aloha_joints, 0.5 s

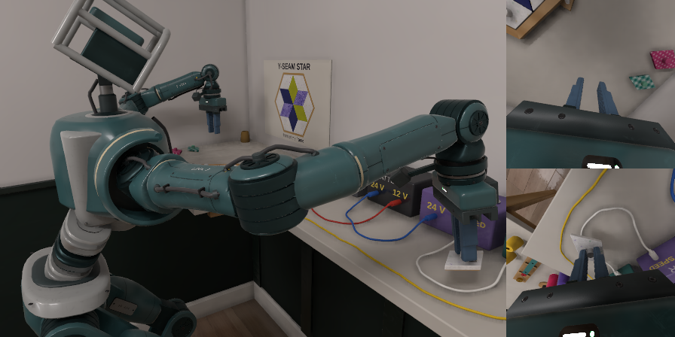R joints 130 76 -120 73 -89 93 -152, 447 -592 68, 15 -10 -98, 56 83 0, 13. L joints 111 66 -90 92 -80 109 -138, 443 390 107, 0 0 -100, -24 97 0, 26. Torso joints 243. Base. Camera -94 -894 373, 46 84 -29, 87 -49 -3
[1.945, 1.150, -1.566, 1.602, -1.398, 1.911, -2.412, 0.24, 2.268, 1.328, -2.086, 1.274, -1.558, 1.619, -2.649, 0.11, 0.243, 0.000, 0.000, 0.000]

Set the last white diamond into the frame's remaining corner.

[1.945, 1.150, -1.566, 1.601, -1.398, 1.910, -2.413, 0.24, 2.291, 1.362, -2.008, 1.655, -1.539, 1.714, -2.305, 0.08, 0.243, 0.000, 0.000, 0.000]
